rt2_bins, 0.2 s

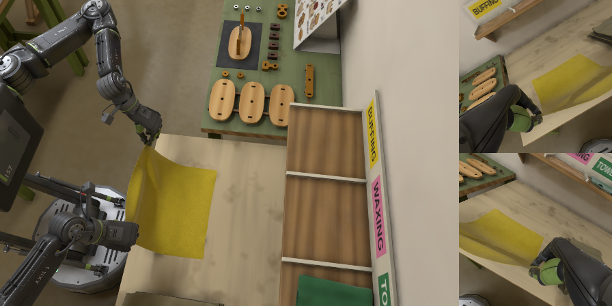R 434 -139 142, -13 21 -97, 99 4 -13, 0, tips 14 40 125, 16 52 126, 7 45 63, -10 43 56, -22 42 51. L 425 150 154, -14 -20 -97, -99 3 13, 0, tips 15 -40 125, 18 -51 126, 7 -45 63, -10 -43 56, -22 -42 51. Base. Camera 760 -387 1145, -6 47 -88, 99 12 -1

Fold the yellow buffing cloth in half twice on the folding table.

0 128 127 128 128 130 128 255 128 128 128 128 128 128 128 128 128 128 128 128 128 128 128 129 128 128 127 129 128 255 128 128 128 128 128 128 128 128 128 128 128 128 128 128 128 128 128 128
